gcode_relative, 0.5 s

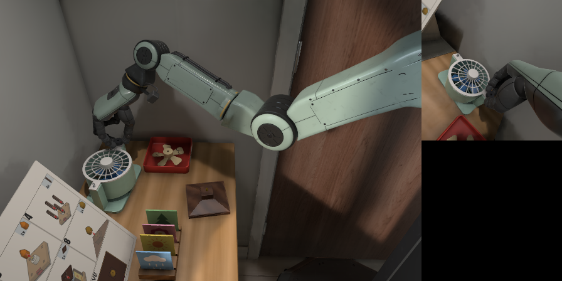R 751 -239 863, 0 0 -100, 97 24 0, 16, tips 20 39 149, 31 73 150, 8 74 151, -13 48 80. Base. Camera 468 411 1426, 3 -76 -65, -100 -4 0

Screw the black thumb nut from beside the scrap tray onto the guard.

G91 G1 X-0.4 Y-0.2 Z0.2 A0.0 B0.0 C-3.7 S0.5
M100 (thumb) -0.1 1.0 -0.6
M100 (index) 0.3 1.6 0.0
M100 (middle) 0.0 -3.5 0.0
M100 (ring) 0.0 0.1 -4.2
